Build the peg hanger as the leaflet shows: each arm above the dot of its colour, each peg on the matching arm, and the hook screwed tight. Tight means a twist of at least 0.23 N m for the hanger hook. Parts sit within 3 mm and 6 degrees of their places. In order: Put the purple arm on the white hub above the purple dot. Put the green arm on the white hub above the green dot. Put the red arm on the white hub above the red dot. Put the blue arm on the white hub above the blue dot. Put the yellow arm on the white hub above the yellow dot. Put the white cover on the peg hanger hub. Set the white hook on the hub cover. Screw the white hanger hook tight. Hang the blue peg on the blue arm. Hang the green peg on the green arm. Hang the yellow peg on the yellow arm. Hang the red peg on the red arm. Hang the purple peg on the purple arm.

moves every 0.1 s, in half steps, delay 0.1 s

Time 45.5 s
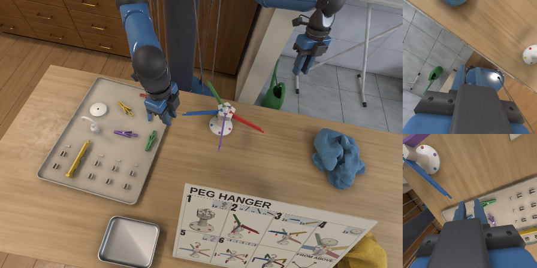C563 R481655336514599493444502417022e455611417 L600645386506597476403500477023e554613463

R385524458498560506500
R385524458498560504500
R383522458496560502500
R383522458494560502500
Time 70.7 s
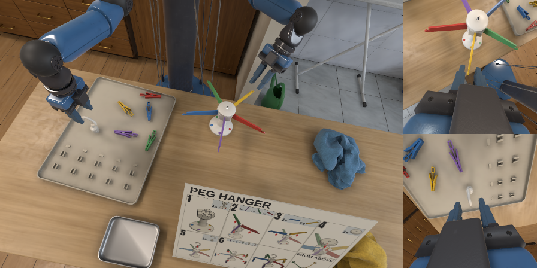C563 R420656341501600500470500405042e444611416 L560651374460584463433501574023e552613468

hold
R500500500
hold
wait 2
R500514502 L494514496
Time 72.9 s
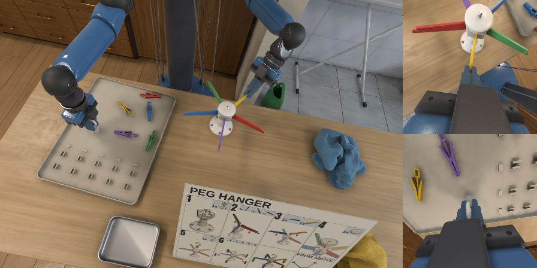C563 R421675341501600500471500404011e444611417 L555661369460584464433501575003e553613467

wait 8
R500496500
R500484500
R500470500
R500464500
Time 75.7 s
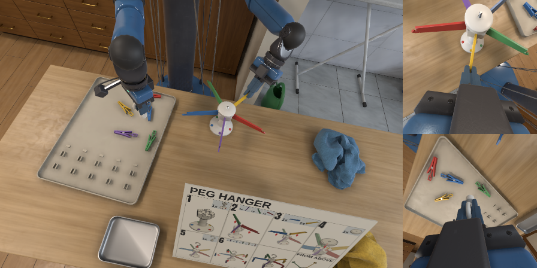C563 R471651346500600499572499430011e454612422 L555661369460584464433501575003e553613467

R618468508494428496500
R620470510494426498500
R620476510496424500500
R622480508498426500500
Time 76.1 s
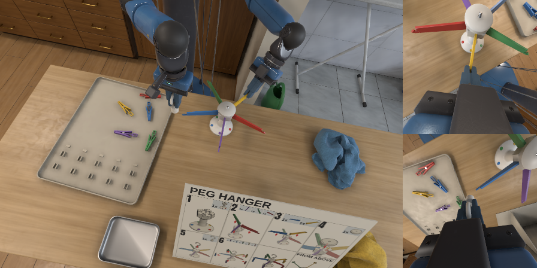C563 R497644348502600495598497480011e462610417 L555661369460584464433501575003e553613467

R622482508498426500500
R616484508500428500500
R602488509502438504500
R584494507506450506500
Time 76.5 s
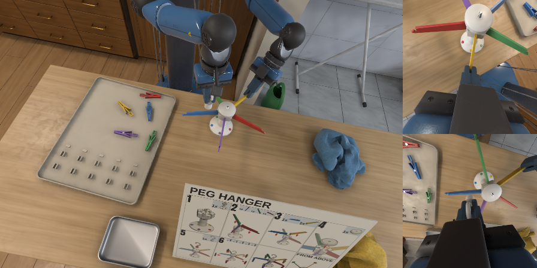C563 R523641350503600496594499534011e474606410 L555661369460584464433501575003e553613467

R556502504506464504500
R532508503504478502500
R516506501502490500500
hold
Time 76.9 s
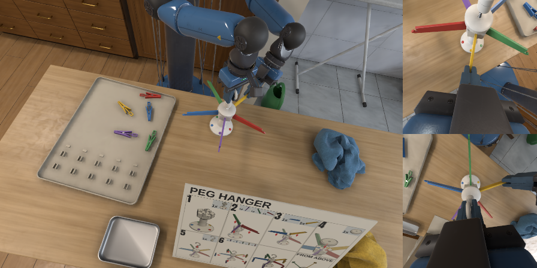C563 R533641352500600500584500554011e479603407 L555661369460584464433501575003e553613467

R498500500500500500500
R498500500
hold
R500502498500498500500
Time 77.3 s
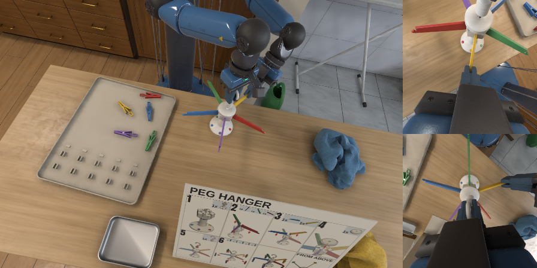C563 R534642352500600500583500555011e480603407 L555661370460584464433501574003e553613467

R500504498
R498506500
R498508500
R500508500
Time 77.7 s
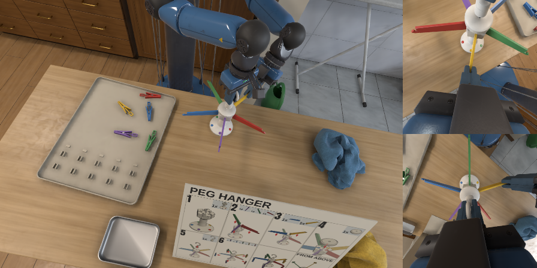C563 R534643351500600500583500556011e480603407 L555661369460584464433501575003e553613467

R500508500
hold
hold
R500500502498530502500
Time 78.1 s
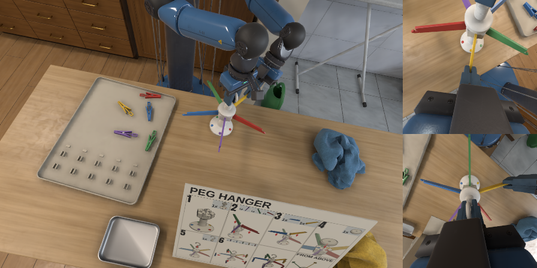C563 R534644351500600500583500556011e480603407 L555661369460584464433501575003e553613467

R500500502498564502500
R500502500500586500500
R500502500500600500500
R500502500500608500500
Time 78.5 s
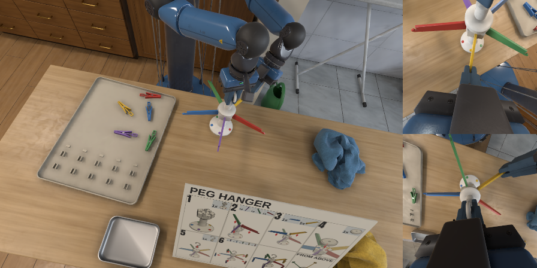C563 R534644351499600500598501518011e480603407 L555661370460584464433501575003e553613467

R500502500500608500500
R500502500500608500500
R500500500500610500500
R500500500500610500500
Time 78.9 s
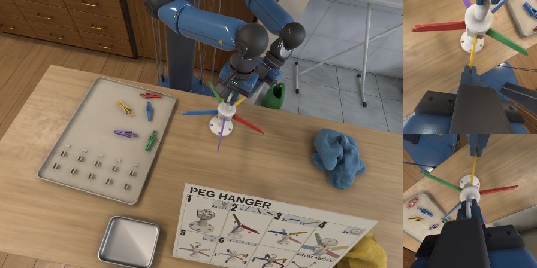C563 R534644351500600500574500433011e480603407 L555661369460584464433501575003e553613467

R500500500502608500500
R500500500502608500500
R500500500500608500500
R500500500500608500500
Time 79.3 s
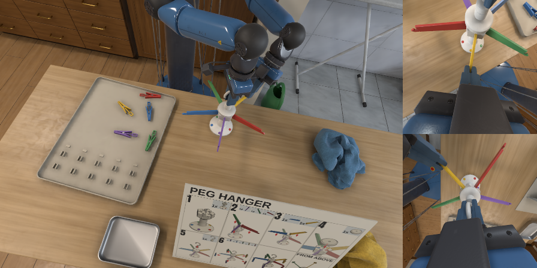C563 R534644351501600500500500400011e479603407 L555661369460584464433501575003e553613467

R500500500502608500500
R498500500502610500500
R498500500500608500500
R498500500500608500500
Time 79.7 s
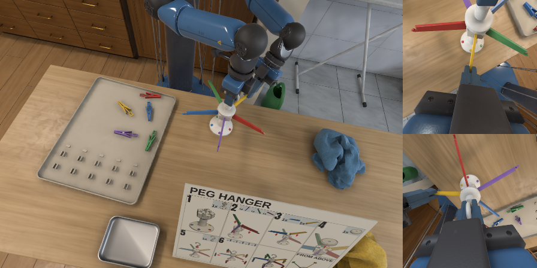C563 R534644351501600500427501432011e479603407 L555661369460584464434501575003e553613467

R498500500502608500500
R498500500502608500500
R500500500500610500500
R500500502500610500500
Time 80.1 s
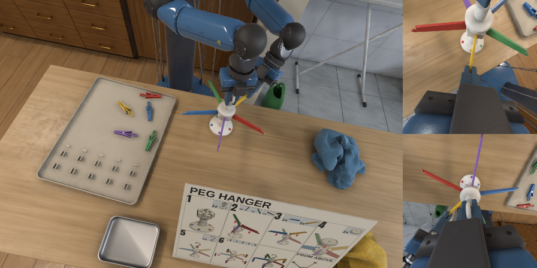C563 R534644351501600499400501507011e479603407 L555661369460584464434501575003e553613467

R500500502500608500500
R498500502502608500500
R500500500502608500500
R500500500500608500500
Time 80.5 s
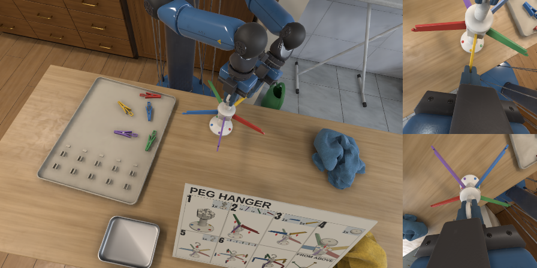C563 R534644351500600499438500578011e479603407 L555661370460584464434501575003e553613467

R500500500500610500500
R500500502500610500500
R500500502500606500500
R500500502500592500500
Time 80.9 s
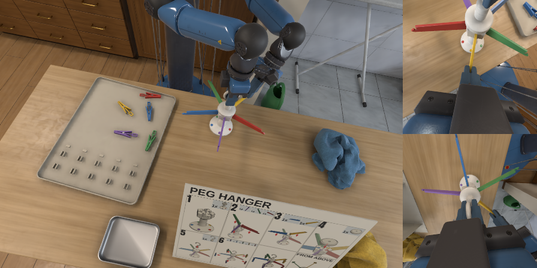C563 R534644351499600500515500599011e479603407 L555661370460584464434501575003e553613467

R500500500500576500540
R500500500500544500540
R500500500500514500540
R500500500500502500540
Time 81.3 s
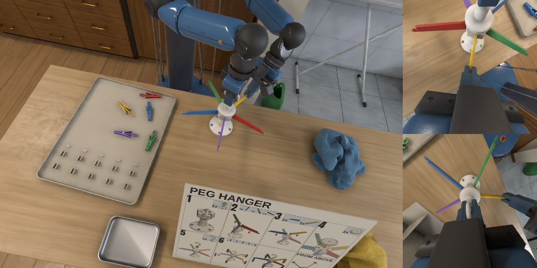C563 R534644351499600500557500582020e479603407 L555661369460584464433501575003e553613467

R500498500500500500538
hold
hold
hold
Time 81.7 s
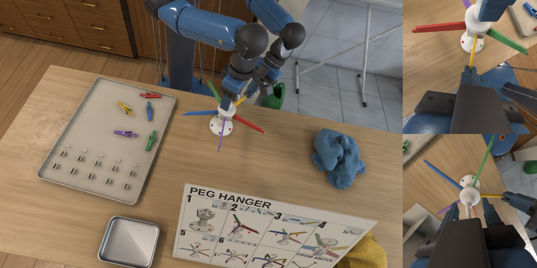C563 R534644351499600500557500582065e479603407 L555661369460584464433501575003e553613467

R500500500500494500500
R500500500500470500500
R500500500500440500500
R500500500500414500500
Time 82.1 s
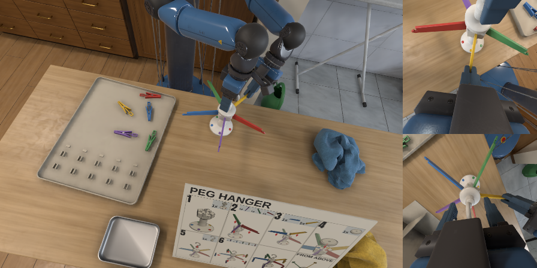C563 R534644351499600500543500590065e479603407 L555661369460584464433501575003e553613467

R498500500500400500500
R498500500500394500500
R500500500500392500500
R500500500500392500500
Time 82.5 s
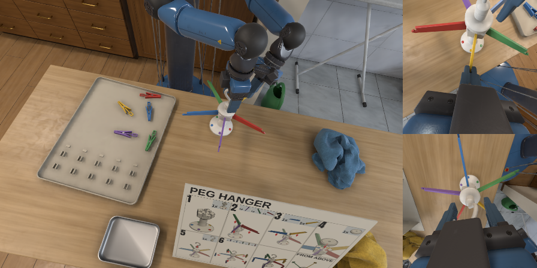C563 R533645351499600499479500598065e479603407 L555661369460584464433501575003e553613467

R500500500500392500500
R500500500500392500500
R502498500500390500500
R502498500500392500500
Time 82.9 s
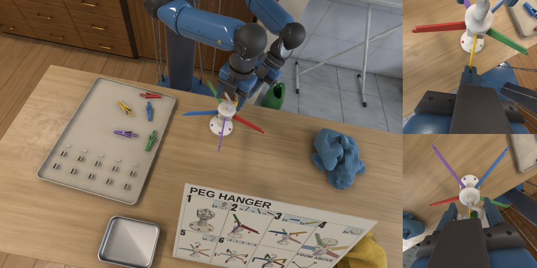C563 R534645351500600499409500542065e479603407 L555661369460584464433501575003e553613467

R500500500500392500500
R500500500502392500500
R500500500502392500500
R500498500500392500500
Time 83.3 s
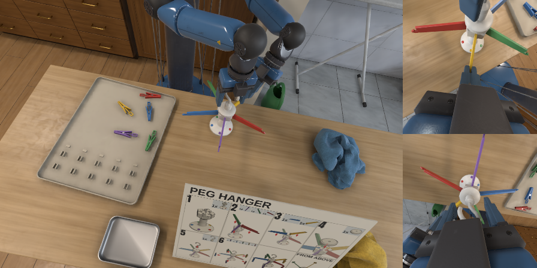C563 R534644351501600500408501462065e479603407 L555661369460584464433501575003e553613467

R500500500498392500500
R502500502500390500500
R500500502500392500500
R500498500500392500500
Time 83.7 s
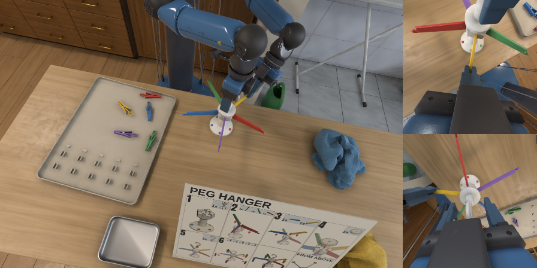C563 R534645351501600501466501406065e479603407 L555661369460584464433501575003e553613467

R500500500500392500500
R500500502500392500500
R500498502500392500500
R500498500500392500500
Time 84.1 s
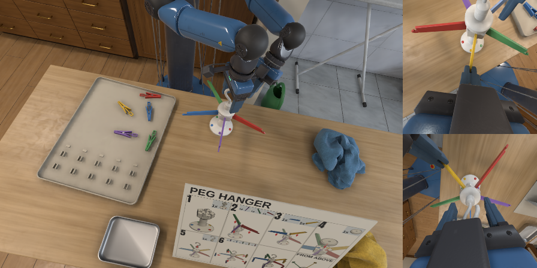C563 R534645351500600501546501411065e480603407 L555661369460584464433501575003e553613467

R500500500498392500500
R500500500498392500500
R498500502500392500500
R498500502500392500500
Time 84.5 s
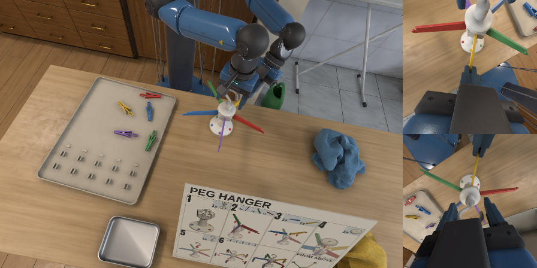C563 R534645351499600500596501473065e480603407 L555661369460584464433501575003e553613467

R498500500500394500500
R500500500500406500500
R500500500500426500460
R500500500500458500460
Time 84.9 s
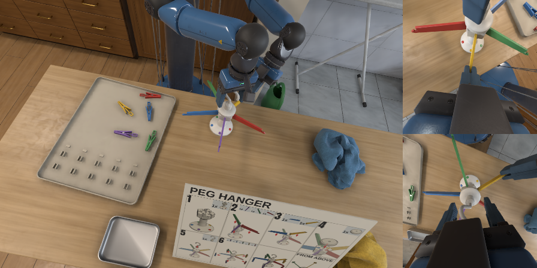C563 R534645351499600500589501546065e479603407 L555661369460584464433501575003e553613467

R500500500500486500460
hold
R498500500500500500460
R498498500500500500461
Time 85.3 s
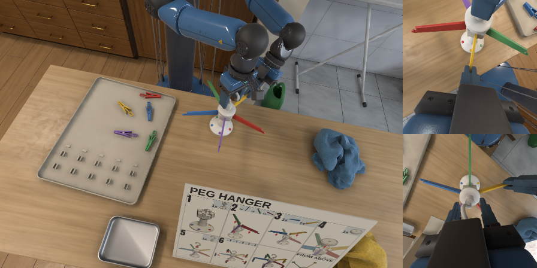C563 R534645351499600500583501556039e479603407 L555661369460584464433501575003e553613467

hold
hold
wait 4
R500498502
hold
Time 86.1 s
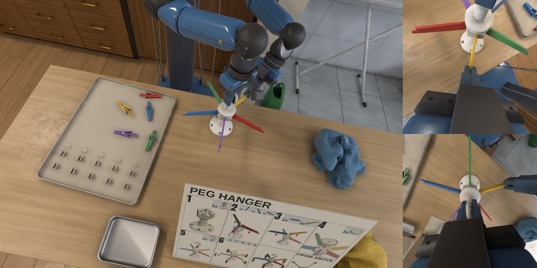C563 R534645351499600500583501556011e479603407 L555661370460584464433501575003e553613467

hold
hold
R500498500502530500500
R500498500502564500500
R500498500500588500500
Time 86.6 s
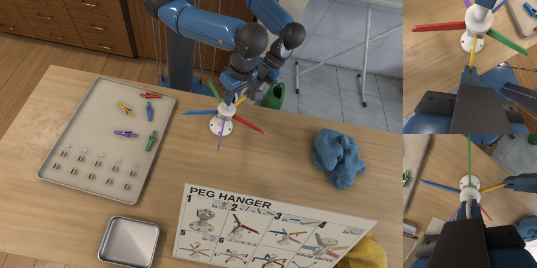C563 R534645351499600500591501542011e480603407 L555661369460584464433501575003e553613467

R502498502500602500500
R502498502500608500500
R500498500500608500500
R500498500500608500500
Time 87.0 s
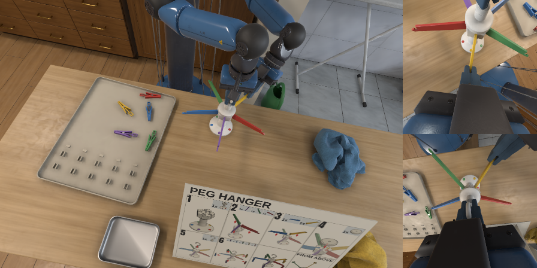C563 R534645352499600500595501468011e480603407 L555661369460584464433501575003e553613467

R500498500500608500500
R500498500500608500500
R500498500500610500500
R500498500500610500500
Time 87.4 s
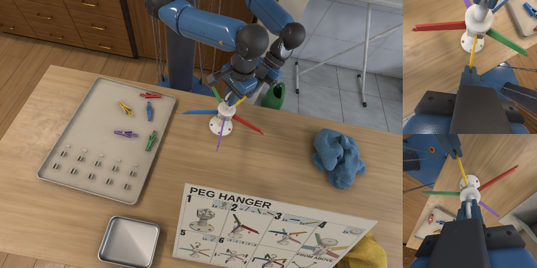C563 R534645351500600500540500409011e480603407 L555661369460584464434501575003e553613467

R500498500500608498500
R498498500502608498500
R498498500502608500500
R498498500500610500500
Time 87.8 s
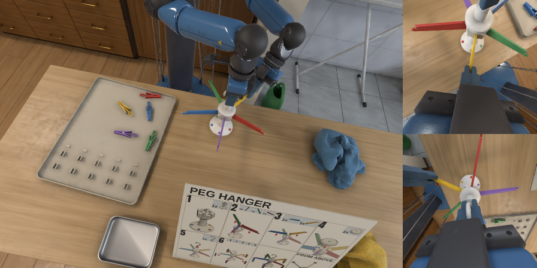C563 R534645351501600500460501408011e479603407 L555661369460584464434501575003e553613467

R500496500500608500500
R500496500500608500500
R500498502500608500500
R498498502500610500500
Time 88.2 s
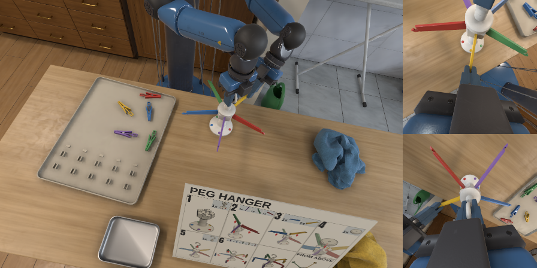C563 R534645351500600499406500467011e479603407 L555661369460584464434501575003e553613467

R498498500500610498500
R500498500500608498500
R500498502502608500500
R500498502502608500500
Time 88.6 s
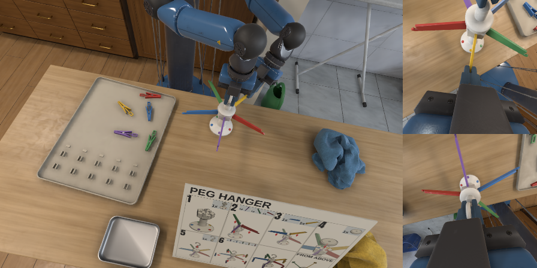C563 R534645351500600499412501547011e479603407 L555661369460584464434501575003e553613467

R500498502500608498500
R500498502500610498500
R500498502500608500500
R500498502500608500500 L500500500
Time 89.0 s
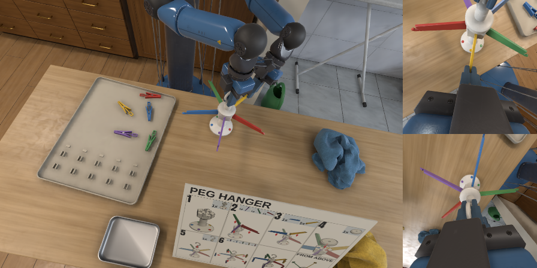C563 R534645351500600499475501597011e479603408 L555661370460584464434501575003e553613467

R500498500500606498500
R500498500500594498500
R500498500500576500540
R500496502500544500540
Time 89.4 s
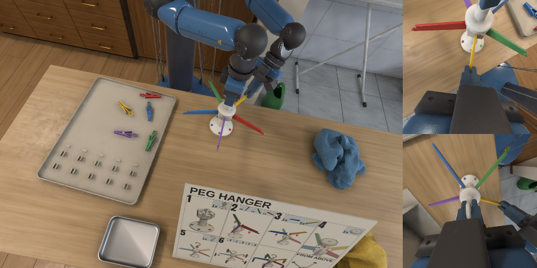C563 R534645351500600499541501591011e479603408 L555661369460584464433501575003e553613467

R500496502500514500540
R498498502500502500540
R498500500500500500534
hold
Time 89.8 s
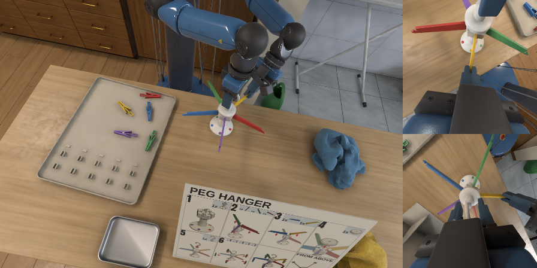C563 R534645352499600499558501582053e479603408 L555661369460584464433501574003e553613467

hold
hold
R500500500500494500500
R500500500500468500500
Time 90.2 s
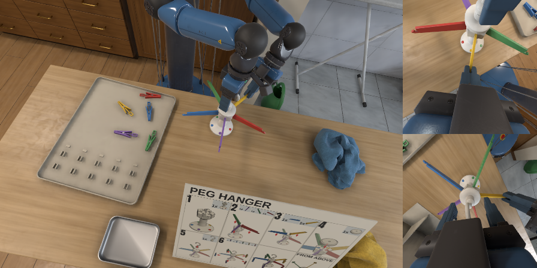C563 R533645351499600499557501582065e479603407 L555661369460584464433501575003e553613467

R500500500500440500500
R500500500500414500500
R500500500500398500500
R500500500500394500500
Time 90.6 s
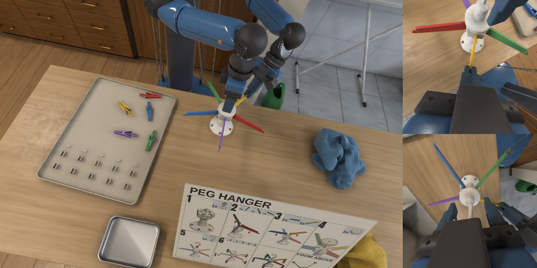C563 R534645351500600499509501600065e479604408 L555661369460584464433501575003e553613467

R500500500500392500500
R500498500500392500500
R500498500500392500500
R500500500500392500500
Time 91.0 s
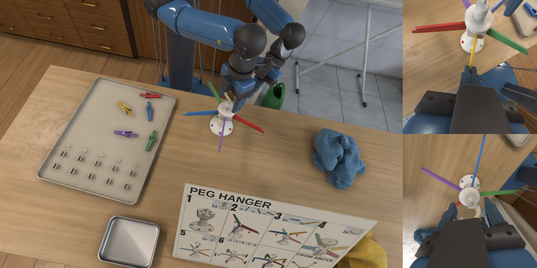C563 R534645351500600499434501575065e479604408 L555661369460584464433501575003e553613467

R502500500500392500500
R502500500500392500500
R500498500500392500500
R500500500500392500500
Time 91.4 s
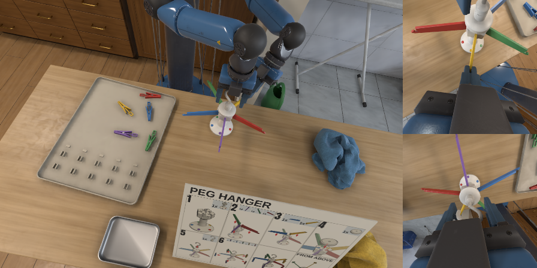C563 R534645351501600500400501502065e479603407 L555661369460584464433501575003e553613467

R500500500500390500500
R500500500500390500500
R500498500500392500500
R500498502500392500500
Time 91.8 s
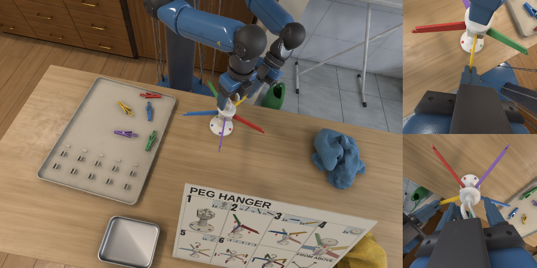C563 R534645351501600500431501428065e479603407 L555661369460584464433501575003e553613467

R500500502498392500500
R500500502498392500500
R500500502500392502500
R500500500500392502500
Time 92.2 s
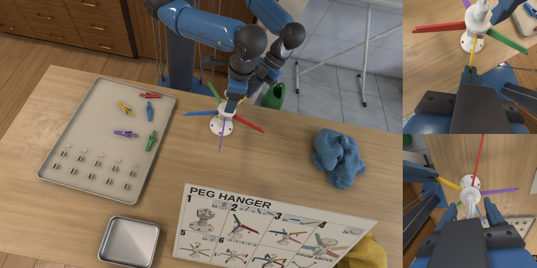C563 R534645351501600501506500400065e480603407 L555661369460584464433501575003e553613467

R500500500500392500500
R500498500500392498500
R500498502500392500500
R500500502500392500500
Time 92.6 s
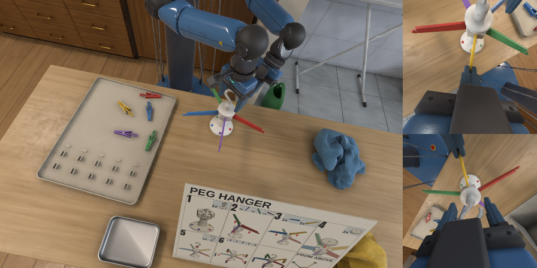C563 R534645351500600501578500437065e480603407 L555661369460584464433501575003e553613467

R500500500500392500500
R498498500500392500500
R498498500500394500500
R500500500500406500500
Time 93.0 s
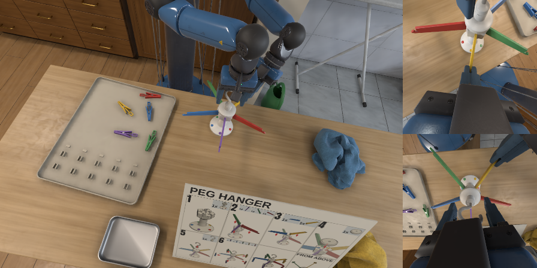C563 R534645352499600501599501514065e480603407 L555661369460584464433501575003e553613467

R500500500500426500460
R500500500500458500460
R498500500500486500460
hold
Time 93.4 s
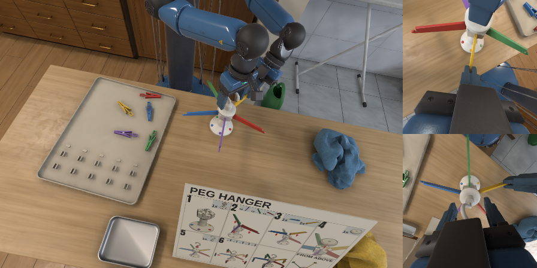C563 R534645351499600500583501556057e480603407 L555661369460584464433501575003e553613467

R500500500500500500460
R500500502500500500465
hold
hold
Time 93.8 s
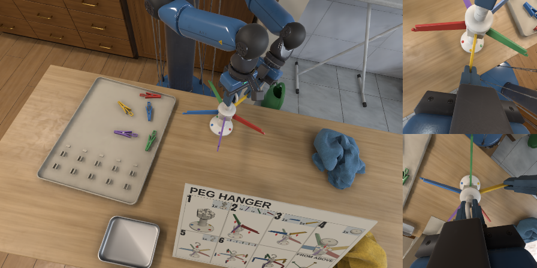C563 R534645351499600500583501556012e480603407 L555661370460584464433501575003e553613467

R500500500
hold
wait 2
R500500500500530500506
R500500500500564500500
